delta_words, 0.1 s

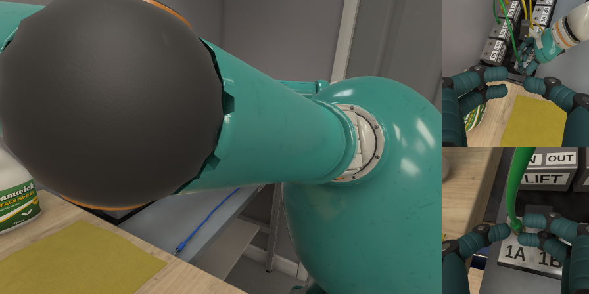R -287 355 591, -73 68 11, 30 17 94, 10, tips 0 -14 130, 12 16 131, -12 10 129. L -276 166 483, -3 70 72, 94 27 -22, 16, tips 0 17 130, 12 -16 131, -12 -16 131. Base. Camera 1262, 1 33 94, 100 -3 0

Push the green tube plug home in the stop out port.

R up 4 away 1 tipaway 11 ccw 10 tipright 3 open 9t500497500i500501500m500509502 L right 0 close 1t500500500i500500500m500500500 B500500500
